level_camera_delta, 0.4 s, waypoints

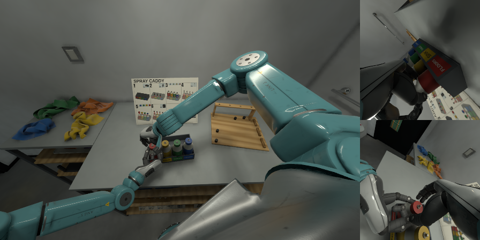R -128 480 317, 2 100 1, -87 1 49, 43, tips 15 18 124, 24 76 125, 7 76 126. L -127 517 321, -14 7 99, -99 1 -14, 16, tips 9 -26 123, 14 -70 125, 6 -45 63. Base. Head -32 45. Camera 616, 0 70 71, 100 0 0

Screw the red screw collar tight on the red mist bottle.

R500501501498436501501t500500500i500500500m500501500 L500512497497500501485t508481495i504521494m500500500 B500500500 E499499
